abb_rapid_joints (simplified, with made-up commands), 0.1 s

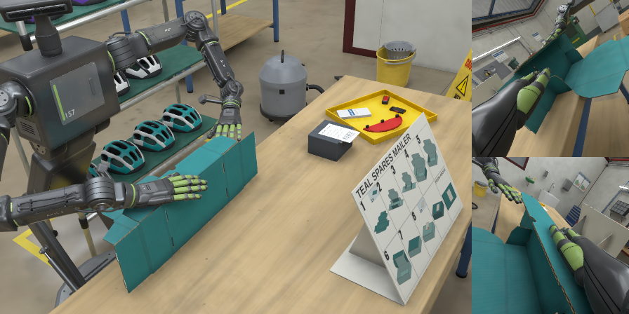R joints 56 47 -62 99 98 -41 -24, 502 -73 963, 4 40 -91, 48 79 37, 30, tips 56 104 74, 27 143 97, 4 153 102, -18 147 95, -40 123 85. L joints 109 81 -144 106 6 31 59, 409 277 915, 26 -42 -87, -45 74 -50, 30, tips 56 -104 74, 27 -144 97, 4 -153 102, -18 -145 98, -40 -123 85. Torso joints 443. Base. Camera 1268 -747 1768, -52 65 -55, 81 59 -7
T_ROB_R: MoveAbsJ [56.3,46.8,-62.1,99.0,97.7,-41.5,-24.0], v10, fine, tool0;
T_ROB_R: g_MoveTo 29.6;
T_ROB_R: Set_thumb [56.3,103.6,74.2];
T_ROB_R: Set_index [26.5,143.2,96.6];
T_ROB_R: Set_middle [3.9,153.1,101.9];
T_ROB_R: Set_ring [-17.7,147.5,94.7];
T_ROB_R: Set_little [-40.0,123.1,85.0];
T_ROB_L: MoveAbsJ [108.8,81.4,-144.4,106.3,5.6,30.6,59.5], v10, fine, tool0;
T_ROB_L: g_MoveTo 29.8;
T_ROB_L: Set_thumb [55.7,-103.5,74.2];
T_ROB_L: Set_index [26.6,-143.7,96.9];
T_ROB_L: Set_middle [4.3,-152.9,102.3];
T_ROB_L: Set_ring [-17.7,-144.5,97.7];
T_ROB_L: Set_little [-39.9,-122.7,84.9];
Set_torso [443.0];
Set_base [0.0,0.0,0.0];

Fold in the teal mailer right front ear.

T_ROB_R: MoveAbsJ [56.4,46.7,-62.2,98.9,97.6,-41.7,-24.0], v20, fine, tool0;
T_ROB_R: g_MoveTo 28.2;
T_ROB_R: Set_thumb [55.2,104.3,74.5];
T_ROB_R: Set_index [27.6,142.2,97.6];
T_ROB_R: Set_middle [3.8,153.7,101.4];
T_ROB_R: Set_ring [-17.8,147.6,94.7];
T_ROB_R: Set_little [-40.1,122.2,85.0];
T_ROB_L: MoveAbsJ [120.0,85.7,-144.0,108.0,-20.3,33.6,88.4], v500, fine, tool0;
T_ROB_L: g_MoveTo 29.4;
T_ROB_L: Set_index [26.6,-143.6,96.9];
T_ROB_L: Set_middle [4.3,-153.0,102.2];
T_ROB_L: Set_ring [-17.6,-144.4,97.8];
T_ROB_L: Set_little [-39.5,-123.3,85.5];
Set_base [0.0,0.1,0.0];
